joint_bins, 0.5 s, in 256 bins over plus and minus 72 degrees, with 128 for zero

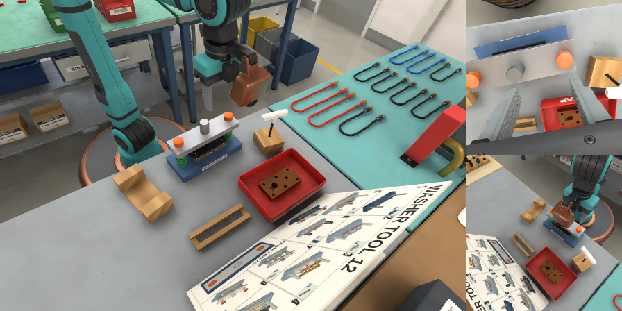R joints -24 -14 105 0 89 15, 473 183 193, 0 1 -100, -15 99 1, 60. Camera 892 -63 575, -51 37 -77, 52 85 6

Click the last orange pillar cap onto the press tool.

146 130 119 128 135 111 139
